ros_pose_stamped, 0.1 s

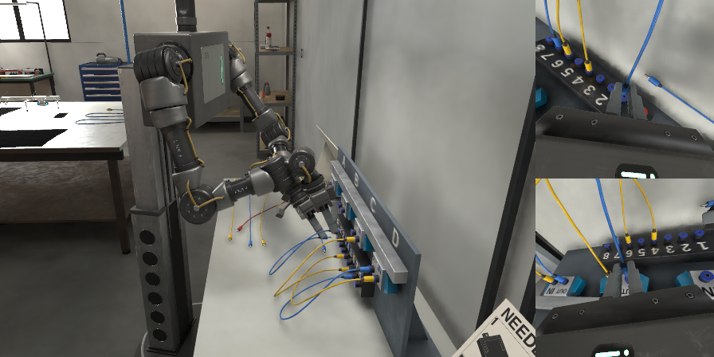R 552 -256 192, 45 -8 -89, -21 96 -19, 12. L 514 -97 78, 61 -29 -74, -21 84 -50, 12. Base. Camera 580 -1268 731, -19 91 -37, 98 21 0
right_pose: {position: {x: 0.5524, y: -0.2562, z: 0.1925}, orientation: {x: -0.123, y: 0.964, z: -0.070, w: 0.224}}
right_gripper: {position: 0.0116}
left_pose: {position: {x: 0.5139, y: -0.0967, z: 0.0776}, orientation: {x: -0.184, y: 0.915, z: -0.214, w: 0.289}}
left_gripper: {position: 0.0116}
base: {forward: 0.0000, left: 0.0000, turn_left: 0.000}

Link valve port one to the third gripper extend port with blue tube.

right_pose: {position: {x: 0.5546, y: -0.2525, z: 0.1864}, orientation: {x: -0.140, y: 0.963, z: -0.065, w: 0.221}}
right_gripper: {position: 0.0002}
left_pose: {position: {x: 0.5160, y: -0.0988, z: 0.0725}, orientation: {x: -0.184, y: 0.915, z: -0.214, w: 0.288}}
left_gripper: {position: 0.0003}
base: {forward: 0.0003, left: 0.0000, turn_left: 0.000}
